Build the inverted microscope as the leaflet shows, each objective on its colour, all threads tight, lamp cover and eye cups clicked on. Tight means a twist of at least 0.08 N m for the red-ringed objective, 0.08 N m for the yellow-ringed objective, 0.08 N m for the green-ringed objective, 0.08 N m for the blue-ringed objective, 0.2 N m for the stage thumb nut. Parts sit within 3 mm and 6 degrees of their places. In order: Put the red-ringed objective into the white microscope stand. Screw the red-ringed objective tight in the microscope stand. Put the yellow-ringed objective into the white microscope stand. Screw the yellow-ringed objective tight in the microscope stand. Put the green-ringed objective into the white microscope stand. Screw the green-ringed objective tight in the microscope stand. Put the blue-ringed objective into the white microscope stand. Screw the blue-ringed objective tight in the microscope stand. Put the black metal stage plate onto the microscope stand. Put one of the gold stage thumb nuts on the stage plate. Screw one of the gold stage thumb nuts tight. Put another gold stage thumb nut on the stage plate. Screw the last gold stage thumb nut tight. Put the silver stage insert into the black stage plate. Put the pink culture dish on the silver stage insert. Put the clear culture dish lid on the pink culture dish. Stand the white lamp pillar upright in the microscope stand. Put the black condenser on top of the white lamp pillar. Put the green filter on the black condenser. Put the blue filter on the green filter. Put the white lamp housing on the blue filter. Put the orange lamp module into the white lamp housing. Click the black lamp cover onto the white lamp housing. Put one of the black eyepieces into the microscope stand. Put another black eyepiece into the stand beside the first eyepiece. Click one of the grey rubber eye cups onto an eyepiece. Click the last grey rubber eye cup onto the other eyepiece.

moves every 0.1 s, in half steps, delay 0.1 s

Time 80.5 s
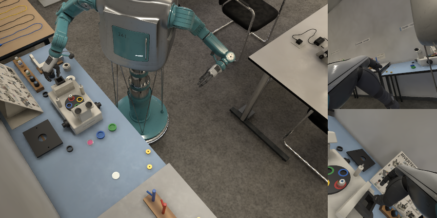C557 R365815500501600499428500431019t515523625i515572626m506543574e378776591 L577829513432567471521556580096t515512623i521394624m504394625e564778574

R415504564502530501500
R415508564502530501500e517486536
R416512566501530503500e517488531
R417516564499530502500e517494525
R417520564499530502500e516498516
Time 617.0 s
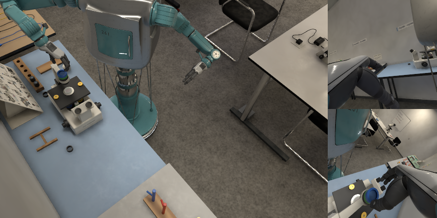C557 R392770484496600499592503462060t515509625i522585626m504585625e327735545 L555829517432567470520556581096t515512623i521394624m504394625e542778578

R526466528502462501500
R531476534502462501500
R533494534502462501500
R531512534502462501500
R527526532502462501500
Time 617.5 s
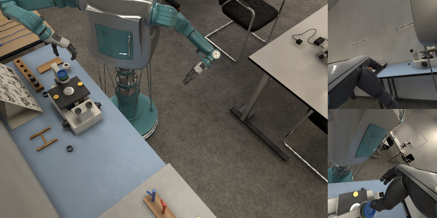C557 R400764493496600497600504497060t515509625i522585626m504585625e329735538 L555829517432567470520556581096t515512623i521394624m504394625e542778578

R521532531502462501500
R516536529502462501500
R514540528503462499500
R508540526500464500500
R504540527500464500500
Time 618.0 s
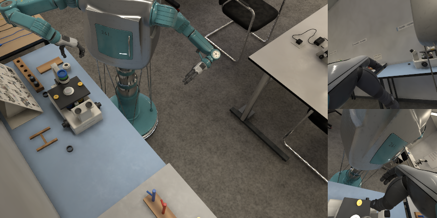C557 R405774501497600497595504531060t515509625i522585626m504585625e331741534 L555829517432567470520556581096t515512623i521394624m504394625e542778578

R502540526502462501500
R500540523502462501500
R499538523502462501500
R496538524500462500500e507512492
R493538525500462500500
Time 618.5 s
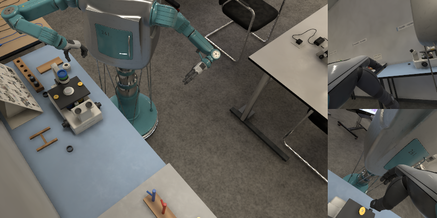C557 R405784507498600497578504562060t515509625i522585626m504585625e333746531 L555829517432567470520556581096t515512623i521394624m504394625e542778578

R492538525502462501500
R492538525502464501500
R492538525499464502500
R490536524499462502500
R490536524502462501500
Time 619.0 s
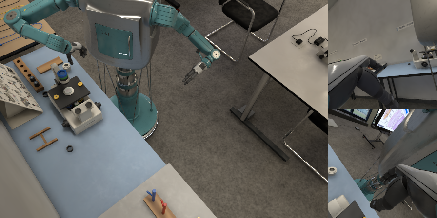C557 R403794514498600497552504585060t515509625i522585626m504585625e335751530 L555829517432567470520556581096t515512623i521394624m504394625e542778578

R488536523502462501500
R488538523500462500500
R485536525500462500500
R485534525502464501500
R485534525502464501500
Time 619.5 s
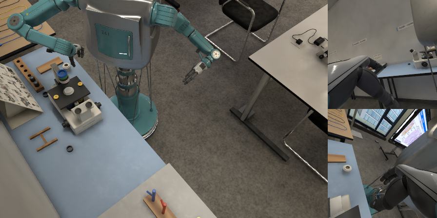C557 R399804520499600497520503598060t515509625i522585626m504585625e337756530 L555829517432567470520556581096t515512623i521394624m504394625e542778578

R483534526499462502500
R480534527499462502500e501496496
R478534526500462500500e499492496
R479534525500462500500e499496497
R478534526502462501500e499496496
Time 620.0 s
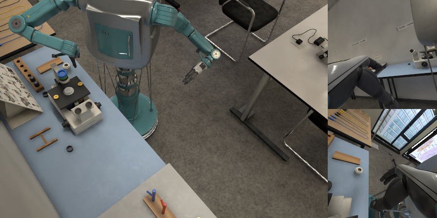C557 R394814527500600497485503599060t515509625i522585626m504585625e338757530 L555830517432567470520556581096t515512623i521394624m504394625e542778578

R478534528502464501500e501498498
R476534528502464501500
R476532528500462500500
R474534527500462500500e499518521
R471534528499462502500e498518525
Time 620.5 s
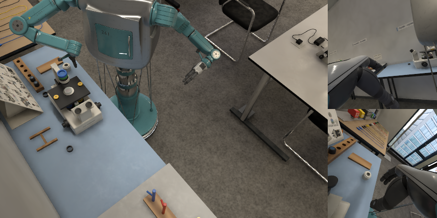C557 R389822534501600498455502589060t515509625i522585626m504585625e338757530 L555829517432567470520556581096t515512623i521394624m504394625e542778578

R471534530501462503500
R469534529502462501500
R466534531500464500500
R466534533500464500500
R467534535500464500500
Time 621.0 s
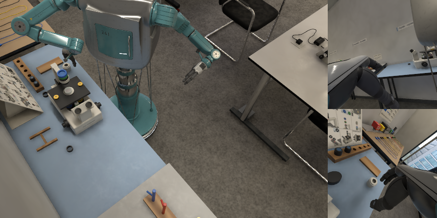C557 R379832543501600499425501566060t515509625i522585626m504585625e336760538 L555829517432567470520556581096t515512623i521394624m504394625e542778578

R462540536500468500500
R460544537500474500500
R461540535499486502500
R467534529
R480520514
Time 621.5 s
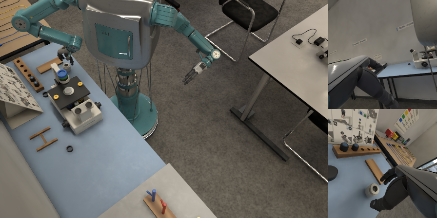C557 R369843552500600499412500548060t515509625i522585626m504585625e334759546 L555829517432567470520556581096t515512623i521394624m504394625e542778578

R492506504
hold
hold
hold
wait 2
R494520504t500497500i499503500m500503500
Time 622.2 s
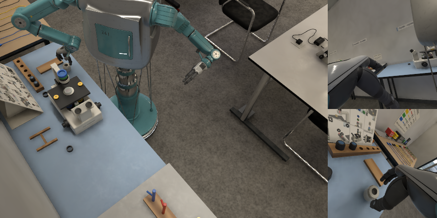C557 R368844553500600499412500548060t515509625i522585626m504585625e333759547 L555829517432567470520556581096t515512623i521394624m504394625e542778578

R487540506503500499500
R487544506
R492538504t500499500
R497532503
R499526502
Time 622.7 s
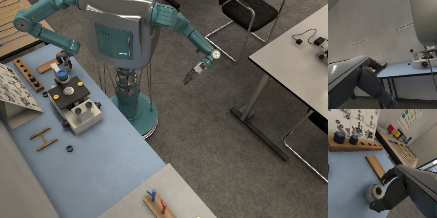C557 R366854555501600500412500548066t515506625i521587626m504587625e335762546 L555829517432567470520556581096t515512623i521394624m504394625e542778578

R502520501
R500516500
R499510502
hold
R500500500
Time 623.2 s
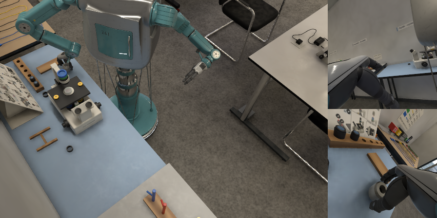C557 R366858555501600500412500548066t515506625i521587626m504587625e337764545 L555829517432567470520556581096t515512623i521394624m504394625e542778578

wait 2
Rt500505500i500497500m500495500
hold
Rm500495500
Rt500504500i500497500m500495500
Rt500504500i500497500m500495500
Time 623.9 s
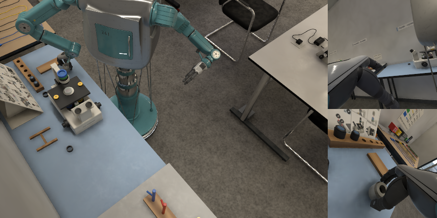C557 R366858555501600500412500548057t515511625i521584626m504582626e337764545 L555829517432567470520556581096t515512623i521394624m504394625e542778578

Rt500504500i500496500m500495500
Rt500504500i500496500m500495500
Rt500504500i501496500m500495500
Rt500504500i501495500m500495500
Rt500504500i500495500m500494500
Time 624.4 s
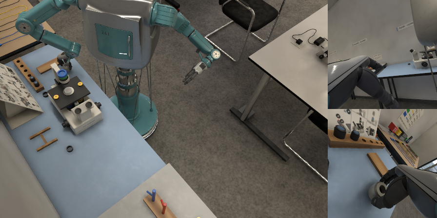C557 R366858555501600500412500548045t515516625i521578626m504575626e337764545 L555829517432567470520556581096t515512623i521394624m504394625e542778578

Rt500499500i500494500m500500499
Ri500494500
Ri500493500
Rt500508499i500497499m500496500
Rt501515498i499494498m500494499
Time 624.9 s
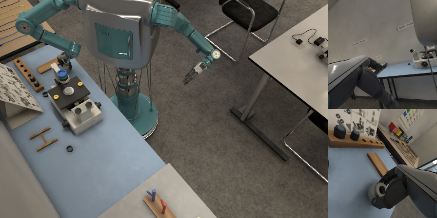C557 R366858555501600500412500548044t515514625i521572626m504574625e337764545 L555829517432567470520556581096t515512623i521394624m504394625e542778578

Rt501520497i499492498m500493499
Rt501518497i499491498
R500496500i500490498m500493499
R500482500
R499466497500502500500
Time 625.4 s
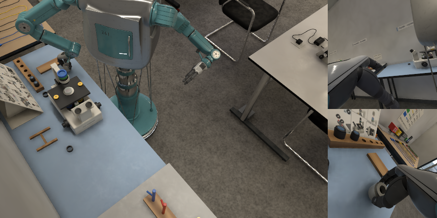C557 R366856555501600500412501548040t515517624i521573625m504573626e336763545 L555829517432567470520556581096t515512623i521394624m504394625e542778578

R498450489500512500500
R497436478500524500500
R498426470500532500500
R500424462500536500500
R500424458500538500500
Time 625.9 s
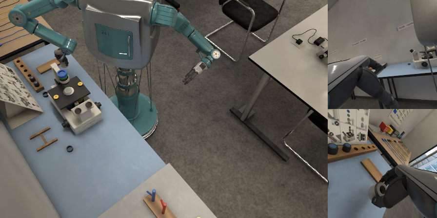C557 R365839548501600500425501566040t516517624i522573625m504573626e330752549 L555829517432567470520556581096t515512623i521394624m504394625e542778578

R500426456502538501500
R502428456502538501500
R503430459500538500500
R505434461499538502500
R507438460500538500500
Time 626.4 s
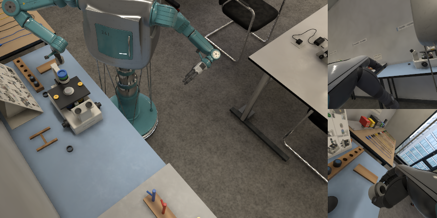C557 R366820537500600500452500588040t515517624i522573625m504573626e328743550 L555829517432567470520556581096t515512623i521394624m504394625e542778578

R509438461500538500500
R509438461500538500500
R509436461500538500500
R510436459500538500500
R512438460500538500500
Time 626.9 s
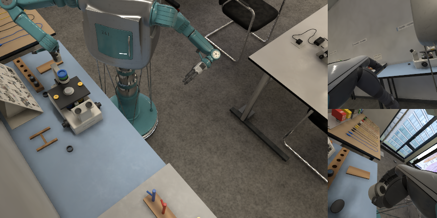C557 R368803527500600499485501599040t515517624i522573625m504573626e327737548 L555829517432567470520556581096t515512623i521394624m504394625e542778578

R514440460500536500500i499490498m501492497e499476485
R514442465500536500500e501476485
R514442467500538500500
R514444467500538500500
R514444467501538498500
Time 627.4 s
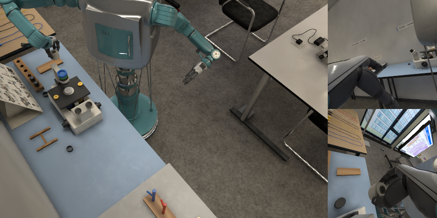C557 R372787517500600499520501598040t516517624i521572625m504573625e327731545 L555829517432567470520556581096t515512623i521394624m504394625e542778578

R515444467501538498500
R518442466500538500500
R518442466500538500500
R518442466500538500500
R519444469500536500500
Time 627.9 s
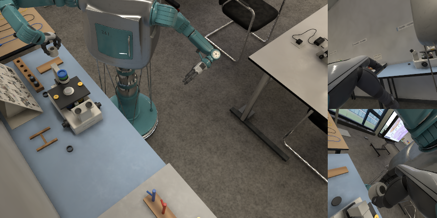C557 R377772508500600500553500585040t516517624i521572625m504573625e327727542 L555829517432567470520556581096t515512623i521394624m504394625e542778578

R522444467500536500500
R525444464500538500500e503476486
R527444463500538500500e506472481
R533446460500538500500
R535446459500538500500
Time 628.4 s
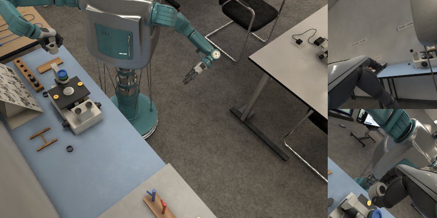C557 R384757499499600500579500562040t516517624i521572625m504573625e329721537 L555829517433567470520556581096t515512623i521394624m504394625e542778578

R538452456500538500500
R540460452498538499500
R538486450498538499500
R533518452498538499500
R517552462500538500500
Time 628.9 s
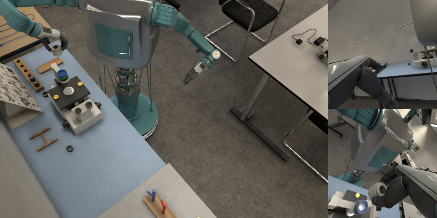C557 R394751486499600500595501531040t516517624i521572625m504573625e331718530 L555830517432567470520556581096t515512623i521394624m504394625e542778578

R500572475500536500500e488522523
R486586485498536499500e486524535
R482586492498534499500
R485574495498528499500
R489556496498520499500
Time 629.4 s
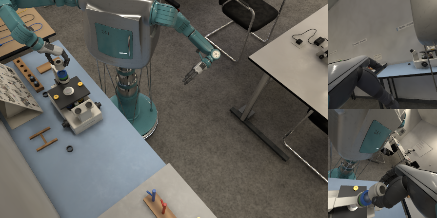C557 R391771481499600500600501500040t516517624i521572625m504573625e329725537 L555829517432567470520556581096t515512623i521394624m504394625e542778578

R494532498
R497510501500502500500
R499500502
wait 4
R502502501
R504506501497500501500
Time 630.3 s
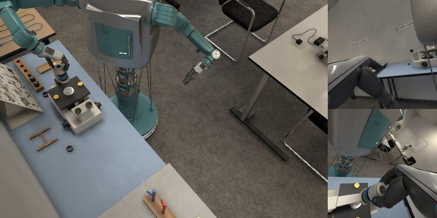C557 R391775481500600500600500496040t516517624i521572625m504573625e328727539 L555829517432567470520556581096t515512623i521394624m504394625e542778578

R503510503
R503510503498500499500
R502508501498500499500
R500506500
R502504501
